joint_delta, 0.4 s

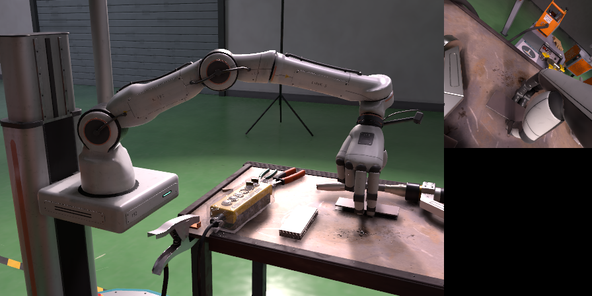R joints -23 58 46 -69 111 81, 752 163 22, 0 2 -100, 0 -100 -2, 44, tips 22 33 176, 34 99 178, 9 99 178, -14 61 80, -31 59 73. Torso joints 405. Camera 898 -951 486, -43 86 -28, 90 44 -1

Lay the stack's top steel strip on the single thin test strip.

R501500492499510487505t500497500i500503500m500503500r500500500l501500500
